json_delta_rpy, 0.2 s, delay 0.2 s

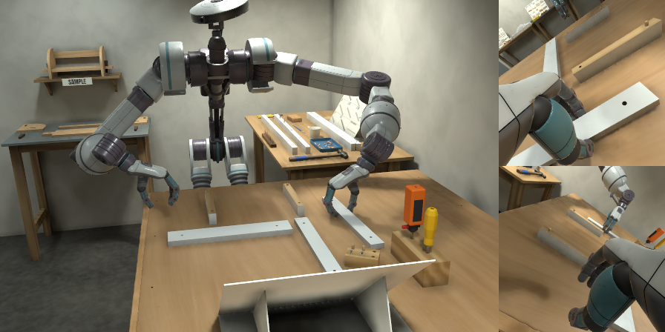R 590 -268 874, 0 14 -99, 1 99 14, 50, tips 22 22 153, 30 93 155, 6 93 154. L 676 355 815, 0 0 -100, -6 100 0, 39, tips 22 -27 153, 30 -86 154, 6 -87 154. Base. Camera 2153 -199 1496, -94 15 -31, 16 99 -3

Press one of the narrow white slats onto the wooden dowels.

{"left": {"position": {"x": 0.0, "y": 0.0, "z": 8.9}, "grip": 0.20}}
